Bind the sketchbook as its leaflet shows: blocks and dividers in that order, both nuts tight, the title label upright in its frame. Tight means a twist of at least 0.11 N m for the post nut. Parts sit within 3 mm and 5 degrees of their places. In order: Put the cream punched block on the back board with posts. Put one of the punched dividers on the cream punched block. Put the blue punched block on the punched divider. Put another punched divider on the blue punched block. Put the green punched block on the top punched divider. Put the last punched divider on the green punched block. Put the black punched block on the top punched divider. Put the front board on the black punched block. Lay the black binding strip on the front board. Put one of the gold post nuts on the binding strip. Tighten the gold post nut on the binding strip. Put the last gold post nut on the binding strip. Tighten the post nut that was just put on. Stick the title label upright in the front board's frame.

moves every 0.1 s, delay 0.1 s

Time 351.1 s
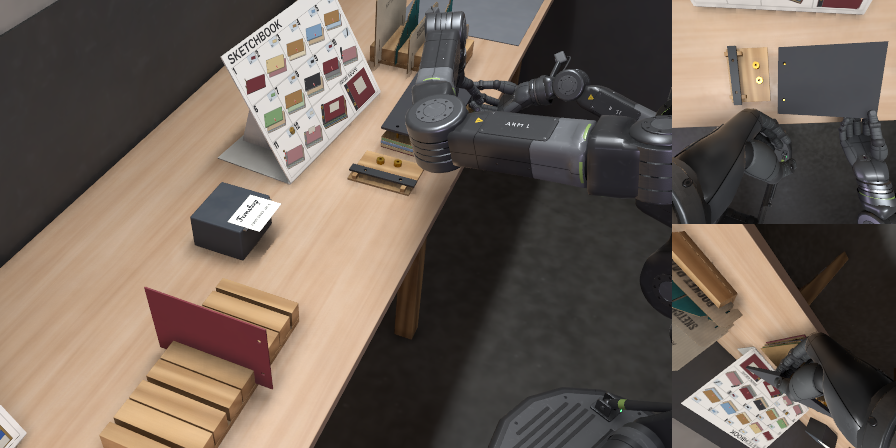C541 R576737630405480523486596523002t514537624i519554625m504554625r488552621l472551609e684730561 L567720584575562524563423502024t515473624i521434626m504433625r487433622l473432609e539674494

hold
R500497499
R500496499
R501497499498500501500
R501500499
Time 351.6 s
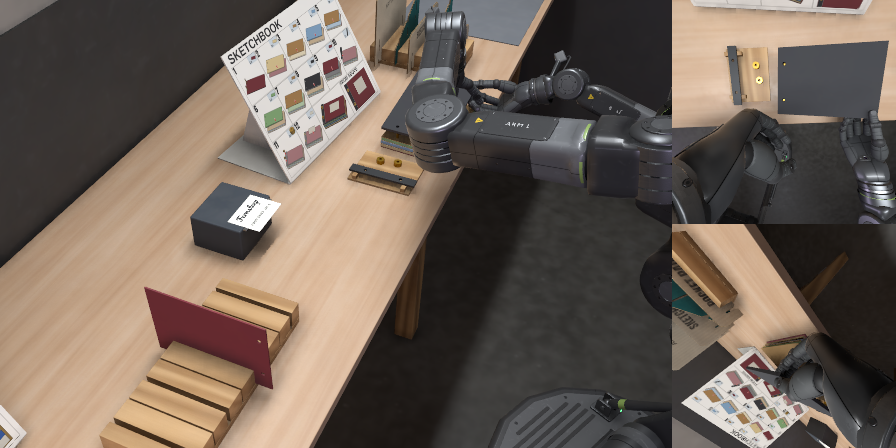C541 R576736630405480523486596523002t514537624i519553625m504554625r487553621l472551609e684730561 L567720584575562524563423502024t515473624i521434626m504433625r487433622l473432609e539674494

R501501499498500501500
hold
hold
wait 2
R501499498t505532484r501497499
R501499497500501501500
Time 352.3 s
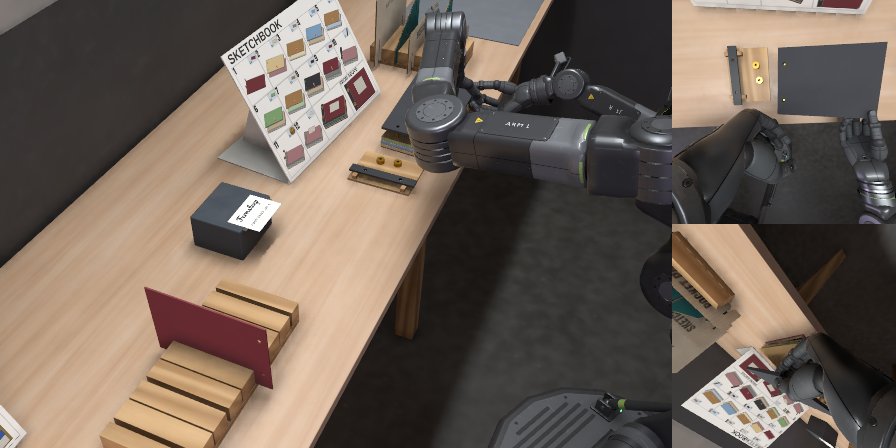C541 R576737630405480524485597520002t514537624i519553625m504554625r487553621l472551609e684730561 L567720584575562524563423502024t515473624i521434626m504433625r487433622l473432609e539674494

R501500498
R500501499
R500503499
R500503499
hold
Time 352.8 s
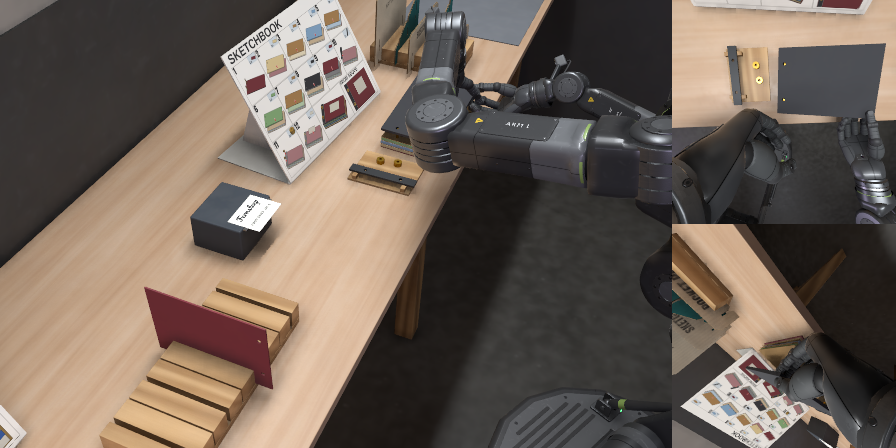C541 R576738629405480524485597521002t514537624i519553625m504554625r488553621l472551609e684730560 L567720584575562524563423502024t515473624i521434626m504433625r487433622l473432609e539674494

hold
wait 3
R500502499499500498500
R499505499498500495500t503524490i500485494m500496499r500498499e498497506 L499499497
R499502499497500494500t501509497i500495498m500499499r500499500 L490498486499498502500
R499498500497500494500t500499500i501500500m500501500r500501500l500501500 L480496474499495505500t500499500i500501500m500501501
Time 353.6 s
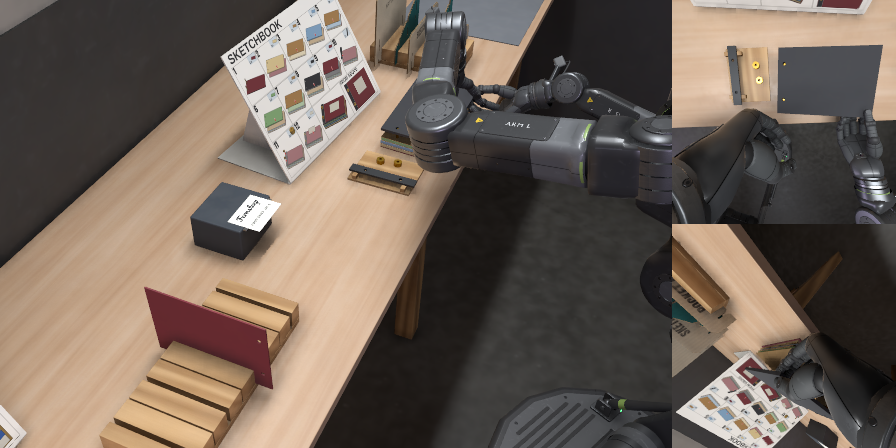C541 R576740629405483525488597519002t515537624i519554625m503554625r488553621l472551609e684730561 L567720584575562524563423502024t515473624i521434626m504433625r487433622l473432609e539674494

R498497499495499490500t500498500i500501500m500501500r500502500l500502500 L470495462498493507500
R498498499492499486500t500499500i500502500m500502500r500502500l500503500 L466495456498492508500m500501500r500501500
R498499500491499484500t500498500i499502500m500503500r500503500l500503500 L465495455498491509500e483489458
R498501501491499483500t500495500i500506500m500506500r500507500l500506500 L465494456497491509500l500501500
R499501501491499484500i501508499m500507500r500509500l500509500e484482522 L465494456497491509500
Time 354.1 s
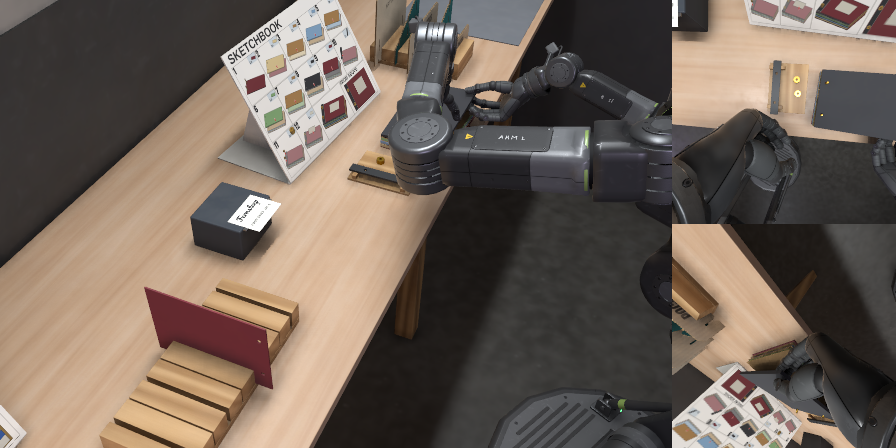C541 R575741630403506524508599508007t515534624i519557626m503557625r488556621l472554609e679726567 L552718566563572531572431513022t515472624i521435626m504435625r487434622l473432609e530671476

R500501500491500485500t500497500i501508499e488481524 L465495456497492509500t500499500i500501500m500501500
R506503498493500487500i502503500m501506501r500503500l500507500 L466495456497492509500
R511503496495499490500m501506501 L466495456497491508500m499500500r500501500
R514504494495499492500i501498500m501507501r500499500 L466495456497491508500m499500500
R513502494496500494500 L466494456497491509500l500501500
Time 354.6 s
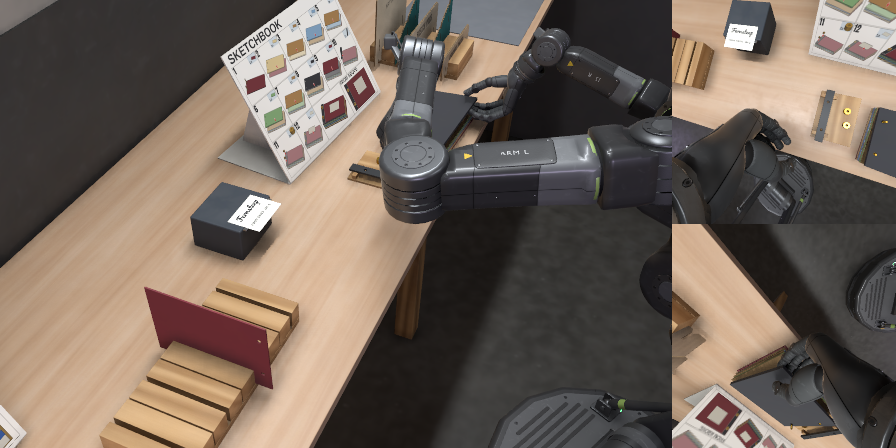C541 R577744629408533521532594495019t515530624i521565625m504563625r488564621l472565609e675719576 L532716543545582536578445529021t515471624i521435626m504435625r487434622l473432609e526667454

R511504495497500495500t500501500i500498500m500499500 L466494456497491509500m501501500
R507507496498500497500 L467495457498491509500t500499500i500501500m501501500e504489465
R503510498499500497500m499497500 L466495456497491509500
R502509499499499498500t500499500i500501500m499499500r500501500l501501500 L465495457497492509500r500501500
R505492497 L466495457497492509500
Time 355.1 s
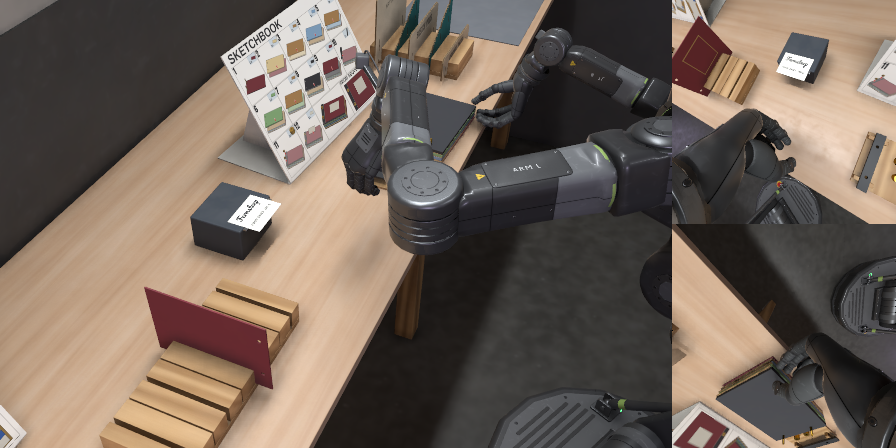C541 R581748626411542519540591490018t515531625i521563625m504564625r488564621l472565609e676719576 L513714521525589538580459544019t515470624i521436626m504436625r488435622l473433609e527663435

R510474494m500501500l500501500 L466495457497491509500
R509462492501496505500r500501500l500501500 L467495456497491509500
R505461491501491510500t500499500i500501500m500501500r500501500l500502500e511500503 L467495457498491509500
R501463491502487513500l500501500e509501501 L466495457498491509500
R498466491502486514500t500498500i500502500m500501500r500501500l500501500 L465495456497491510500
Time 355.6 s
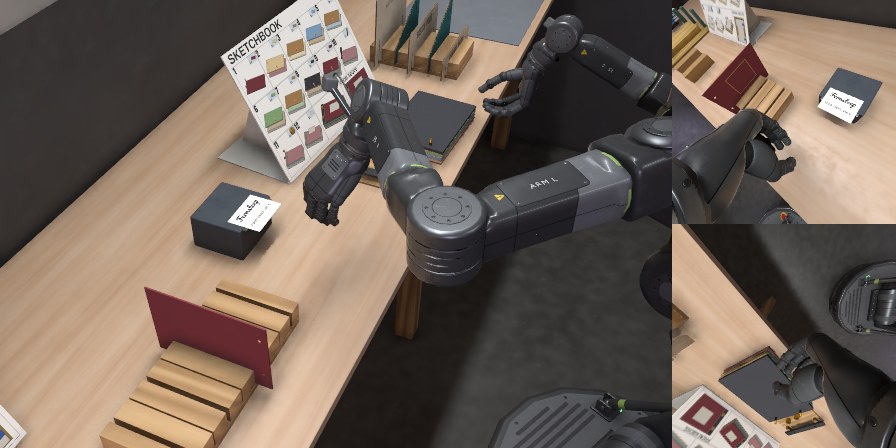C541 R583735623408536513536593493020t515529625i521564625m504565625r488565621l473567609e680718578 L493713498505593536577473558019t515470624i521436626m504436625r488436622l473433609e533661419

R496468491502486514500i500501500r500501500 L466496457497491510500
R496468491502486514500i500501500m500501500r500501500l500501500 L466495457497491509500
R496467492502486514500m500501500r500501500l500501500 L466495458497491509500
R496468492502487514500 L467495458497491509500
R496468491502487515500 L466496457498491510500
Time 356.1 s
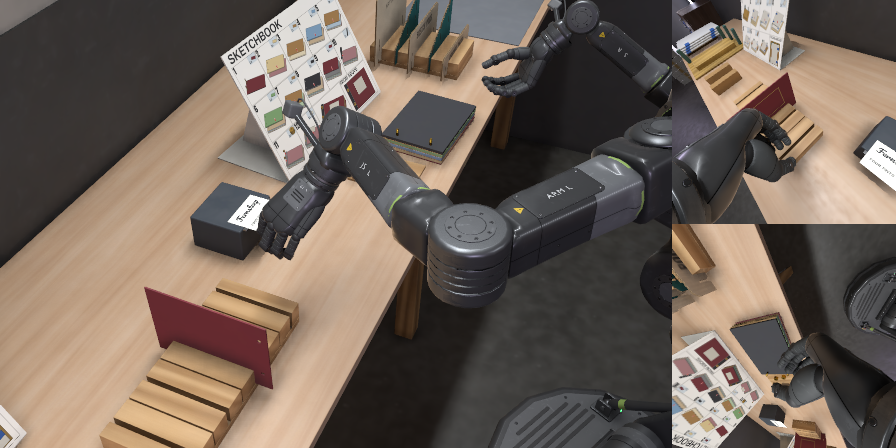C541 R581717617401513490512599503023t514527625i521566625m504566625r488566622l472568609e683718579 L474711475485594531570488570019t515470624i521436626m504436625r488436622l473433609e538659409

R496468491502486515500e494499501 L465495456498491510500
R496467491502486514500e491497501 L466497457497491509500
R495468491502486514500e489496502 L467498459497491509500
R495471492502488513500 L472500466498492508500
R496477494502490511500 L480502474498494506500
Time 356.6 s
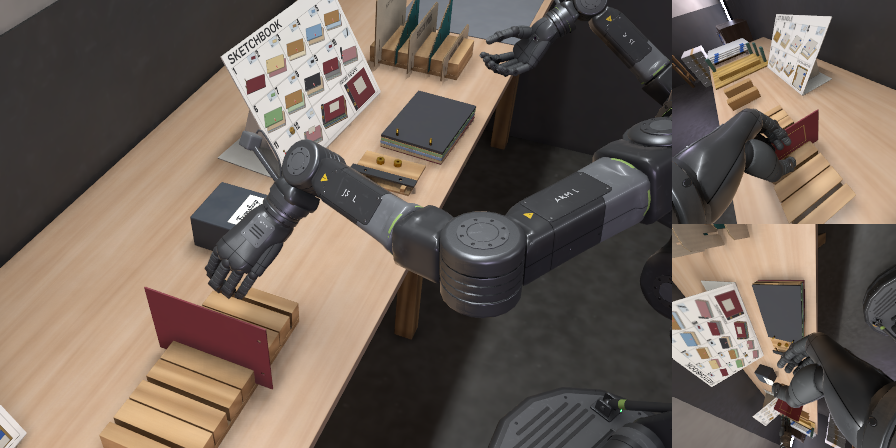C541 R578700612407489466486599506024t514527625i521566625m504566625r488567622l472569609e680716580 L454710453465591523559502581019t515470624i521436626m504436625r488436622l473433609e540658405

R499485497 L489501486499497504500
R501495499500498502500 L496499494
L500498499500499501500
hold
hold
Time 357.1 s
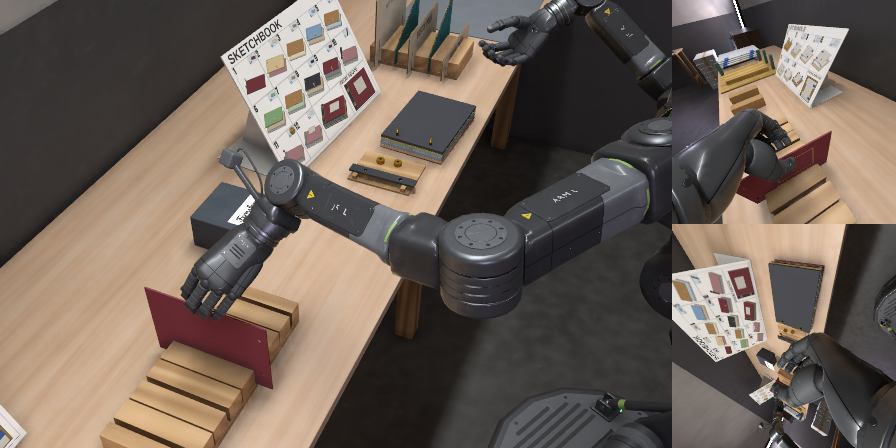C541 R577694610412480457476597506024t514528625i521566625m504566625r488567622l472569609e678715581 L448711445459589519554507584019t515470624i521436626m504436625r488436622l473433609e540658405

hold
hold
hold
R502500501 L503498501
hold
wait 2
